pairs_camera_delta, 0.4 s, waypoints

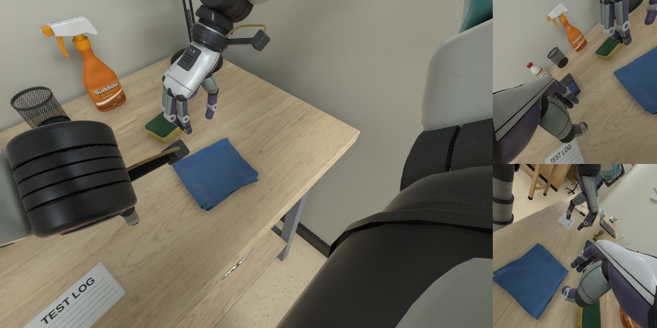R -96 -87 511, 0 63 77, -71 54 -44, 40, tips 15 20 122, 21 75 123, 4 75 123, -13 76 120, -27 77 107. L -192 66 404, 0 63 78, 70 55 -45, 40, tips 15 -20 122, 21 -75 123, 4 -75 123, -13 -76 120, -28 -78 107. Camera 456, 0 -63 -78

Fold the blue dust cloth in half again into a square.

done
